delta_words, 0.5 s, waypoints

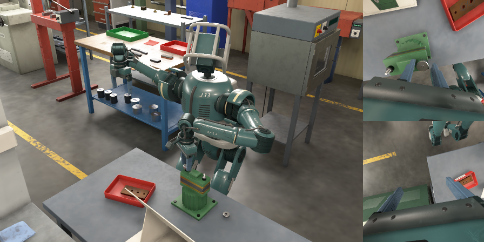R -301 702 1554, 0 100 0, 76 0 -65, 110. L 24 871 1142, 1 100 1, -40 0 92, 42. Base. Camera 1867, 0 50 87, 100 0 0

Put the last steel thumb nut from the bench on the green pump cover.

R right 0 L right 19 up 22 near 12 ccw 7 B500500500
